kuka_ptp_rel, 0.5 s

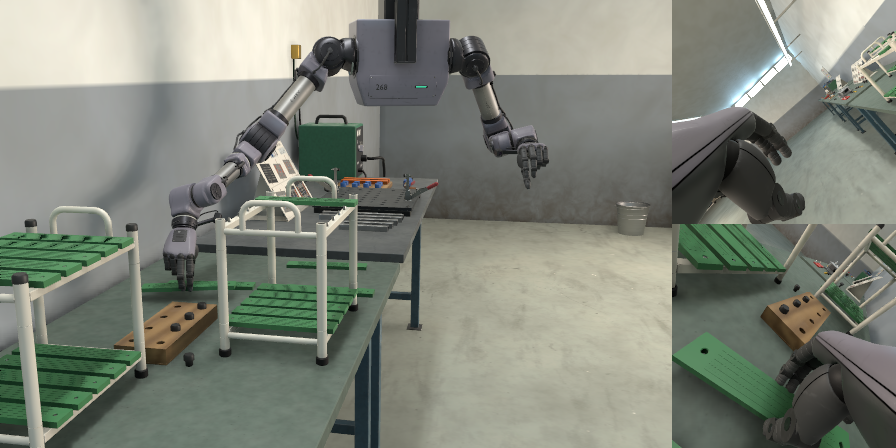R joints 16 39 51 56 -41 -29, 481 -626 39, 1 -1 -100, 100 -9 1, 37, tips 14 17 124, 22 68 125, 5 69 125, -12 41 57, -27 39 52. L joints -36 27 136 7 -21 12, 393 284 272, 62 -11 -78, -74 24 -63, 43, tips 15 -18 124, 23 -76 126, 5 -75 126, -11 -40 66, -27 -38 60. Torso joints 598. Base. Camera 2190 -466 556, -97 12 -21, 12 99 0

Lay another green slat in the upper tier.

R: PTP_REL {A1 -0.60, A2 0.24, A3 1.24, A4 -0.41, A5 -0.31, A6 1.11}
R: GRIP(21.8)
R: SET_thumb({thumb_x 0.1, thumb_y 5.5, thumb_z -2.0})
R: SET_index({index_x 0.0, index_y -2.9, index_z -0.7})
R: SET_middle({middle_x 0.0, middle_y -2.9, middle_z -1.6})
R: SET_ring({ring_x -0.2, ring_y 2.7, ring_z -1.4})
R: SET_little({little_x -0.3, little_y 1.1, little_z -1.0})
L: PTP_REL {A1 -0.02, A2 0.05, A3 -0.02, A4 -0.07, A5 0.04, A6 0.10}
L: GRIP(42.6)
